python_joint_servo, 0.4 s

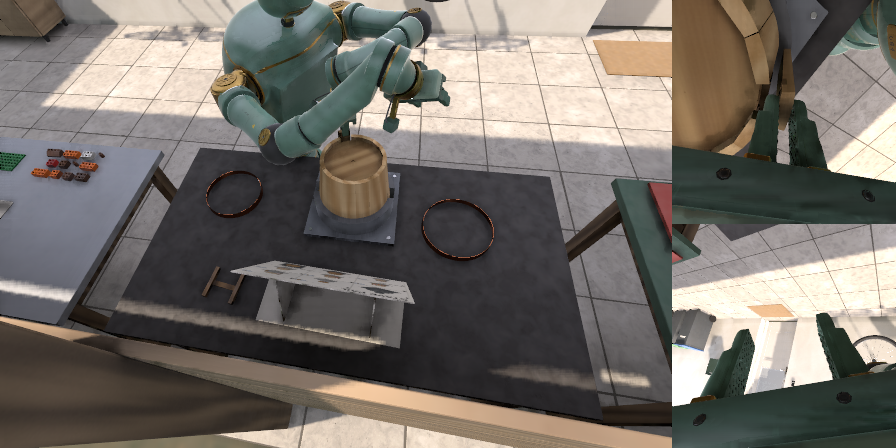R joints 108 21 -53 67 137 -108 159, 595 -51 456, 16 69 -70, -92 -16 -36, 56. L joints 114 0 -86 101 -109 115 -64, 342 -64 249, -7 6 -100, -79 61 10, 11. Torso joints 269. Base. Camera 846 -646 943, -38 37 -85, 77 64 -6
right.servo_j([1.886, 0.371, -0.922, 1.170, 2.389, -1.886, 2.783])
right.gripper.move(0.056)
left.servo_j([1.994, -0.005, -1.503, 1.759, -1.901, 2.004, -1.115])
left.gripper.move(0.011)
torso.move(0.269)
base.move(0.000, 0.000, 0.000)

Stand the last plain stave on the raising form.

right.servo_j([1.885, 0.372, -0.922, 1.171, 2.389, -1.886, 2.783])
left.servo_j([1.983, -0.008, -1.507, 1.749, -1.909, 1.990, -1.110])
left.gripper.move(0.000)
